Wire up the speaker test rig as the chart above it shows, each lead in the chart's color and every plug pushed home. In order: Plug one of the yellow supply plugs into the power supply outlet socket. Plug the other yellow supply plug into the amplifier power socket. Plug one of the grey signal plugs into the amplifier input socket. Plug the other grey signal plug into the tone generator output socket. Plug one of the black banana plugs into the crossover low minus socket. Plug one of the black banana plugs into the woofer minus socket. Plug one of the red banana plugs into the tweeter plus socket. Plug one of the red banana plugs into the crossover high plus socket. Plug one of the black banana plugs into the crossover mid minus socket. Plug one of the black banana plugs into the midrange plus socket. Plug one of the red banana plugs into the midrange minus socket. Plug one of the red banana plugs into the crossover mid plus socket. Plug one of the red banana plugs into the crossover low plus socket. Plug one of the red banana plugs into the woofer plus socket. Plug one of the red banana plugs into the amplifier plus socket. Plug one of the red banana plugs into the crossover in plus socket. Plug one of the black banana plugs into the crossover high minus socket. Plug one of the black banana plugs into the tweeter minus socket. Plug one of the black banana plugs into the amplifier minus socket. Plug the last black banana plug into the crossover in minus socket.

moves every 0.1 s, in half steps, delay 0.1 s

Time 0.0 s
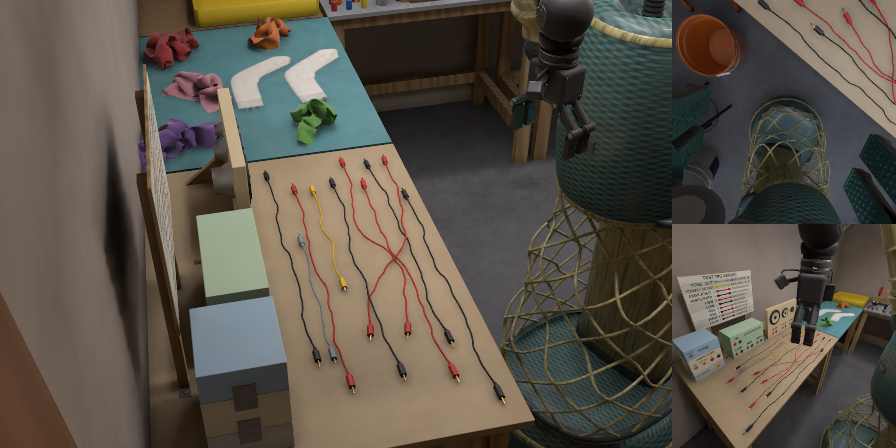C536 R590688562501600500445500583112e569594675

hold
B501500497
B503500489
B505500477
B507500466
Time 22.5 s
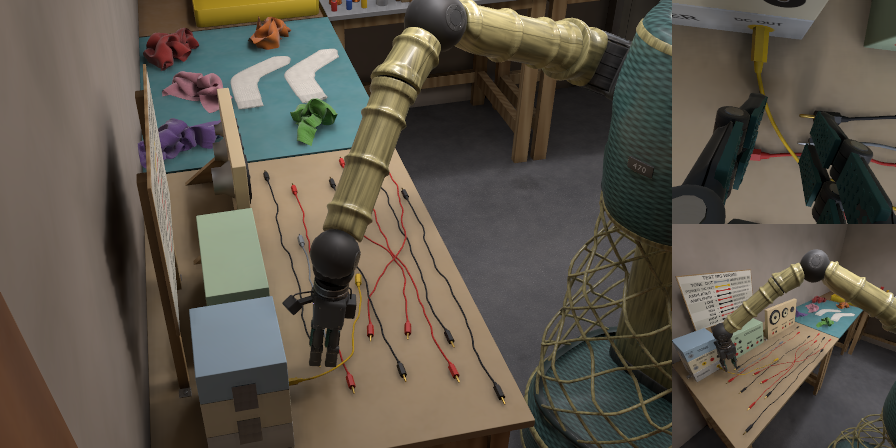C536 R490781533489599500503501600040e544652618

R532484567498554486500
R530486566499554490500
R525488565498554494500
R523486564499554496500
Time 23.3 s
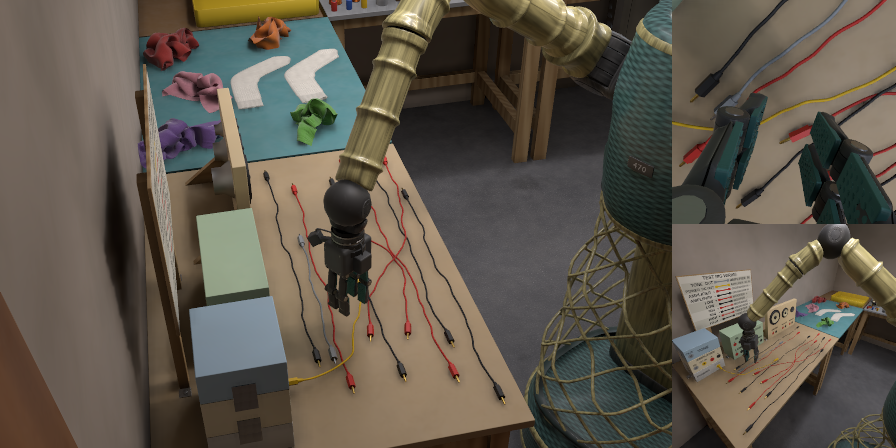C536 R502775562499600500575500566040e551631632

R517494572499554498500
R517500574501552497500
R517506579502550499500
R517512579500546500500e515478514
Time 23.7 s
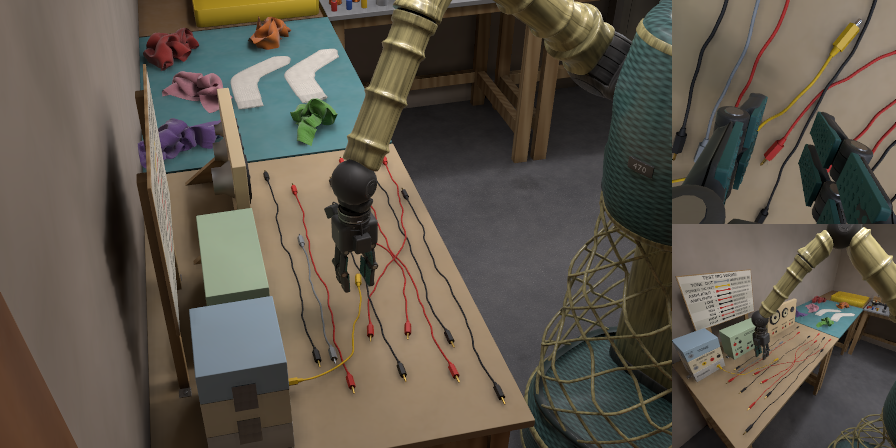C536 R505774578500600500595500531040e557623635

R514520563500534500500e504490511
R510528543502524499500e496502501
R505532523
R505528509
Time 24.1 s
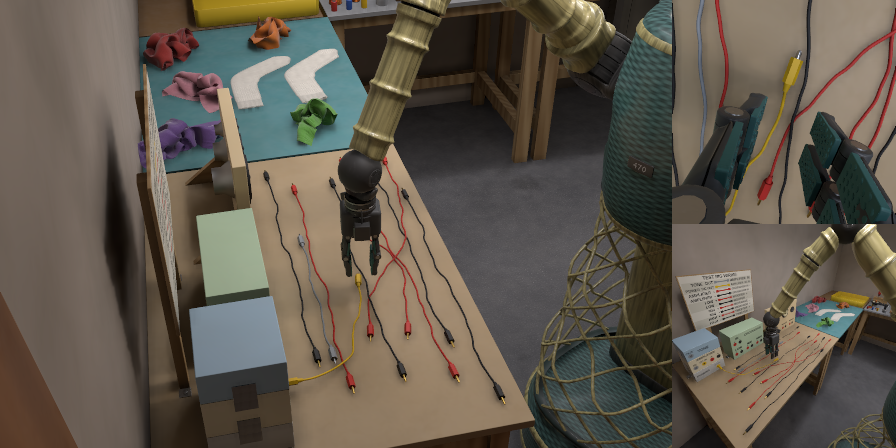C536 R508778592500600500600500503040e558620637

R503516503500500500500
hold
R500500500
hold
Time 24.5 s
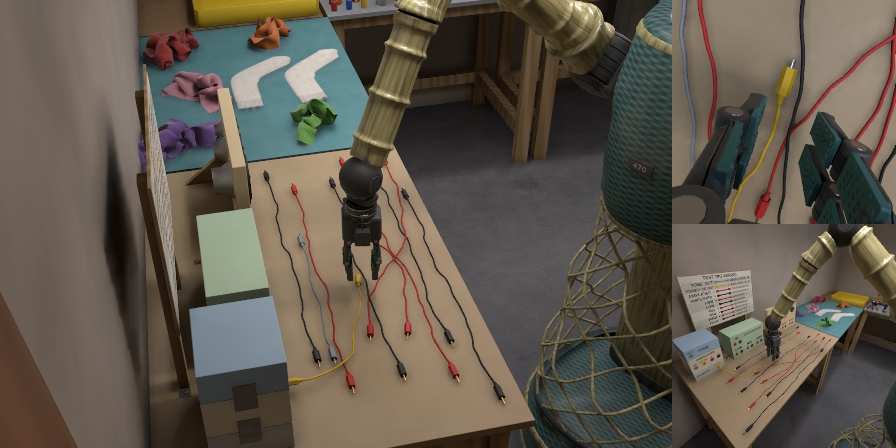C536 R508782593500600501600500502040e557622636

R500502500500500500479
R496512501501500496500
R491522505501502489500
R487532506501502485500
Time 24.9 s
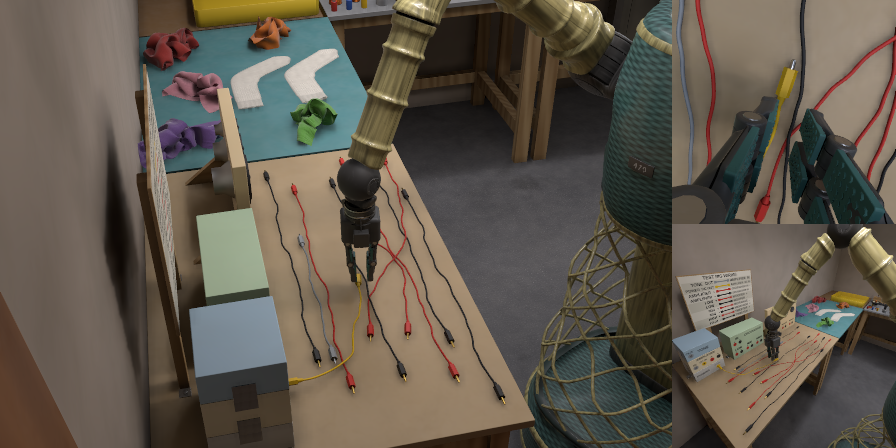C536 R508784594503600501600497502019e555624636

R487536506500502487500
R494536502500502494500
R502532499
R504524499500500500500
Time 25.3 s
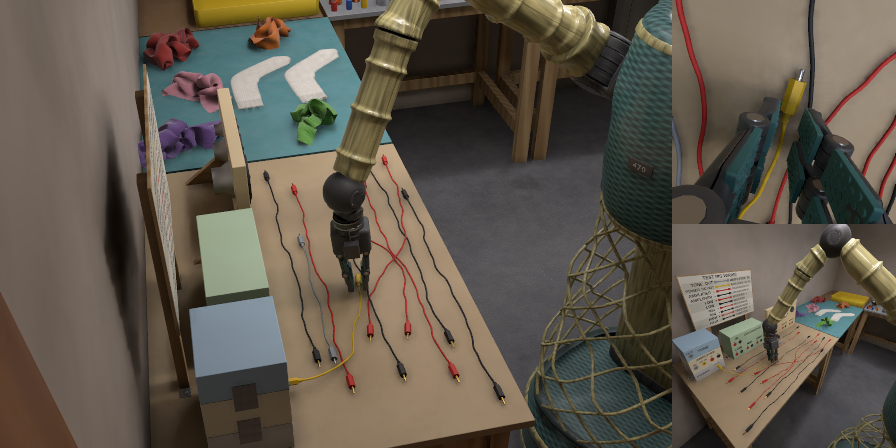C536 R506792594510599501599490500019e547632638

R503516501
R500508500
hold
R500502500
